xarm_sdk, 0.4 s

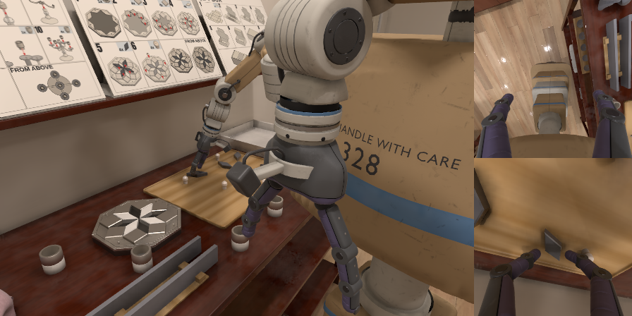R -29 -720 795, 20 -30 -93, 84 55 0, 39, tips 0 -28 146, 0 27 147. L 284 -31 1032, 0 0 -100, 0 -100 0, 126, tips 0 75 146, 0 -74 147. Base. Camera 513 140 1276, -59 -70 -40, -77 64 1
right.set_servo_cartesian([-28.8, -720.0, 795.0, 179.9, 20.8, 123.3])
right.set_gripper_position(263)
right.move_thumb(0.0, -28.3, 146.4)
right.move_index(0.0, 27.3, 146.9)
left.set_servo_cartesian([283.5, -31.5, 1032.0, -179.9, 0.1, 0.0])
left.set_gripper_position(850)
left.move_thumb(0.0, 74.6, 146.0)
left.move_index(0.0, -74.1, 146.5)
base.move(0.0, 0.0, 0.0)

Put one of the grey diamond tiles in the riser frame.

right.set_servo_cartesian([-28.4, -718.7, 784.6, 180.0, 20.8, 123.3])
right.move_thumb(0.0, -28.4, 146.4)
right.move_index(0.0, 27.0, 146.8)
left.set_servo_cartesian([283.2, -31.7, 1032.3, -179.8, 0.1, 0.0])
